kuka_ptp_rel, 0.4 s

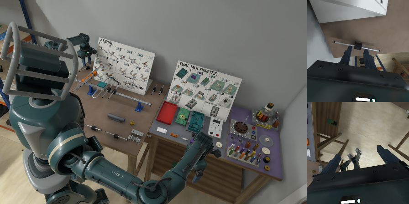R joints 119 68 -123 89 101 -85 40, 459 -440 182, 0 0 -100, -39 -92 0, 110. L joints 80 65 -97 37 100 -77 -103, 445 659 55, 0 0 -100, -96 -27 0, 36. Torso joints 432. Base. Camera -29 -664 1056, 48 52 -71, 80 -58 11

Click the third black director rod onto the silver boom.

R: PTP_REL {A1 -0.01, A2 -0.05, A3 0.00, A4 -0.03, A5 0.02, A6 0.00, A7 0.01}
L: PTP_REL {A1 -0.84, A2 -0.59, A3 0.19, A4 -0.84, A5 0.36, A6 0.51, A7 -0.32}
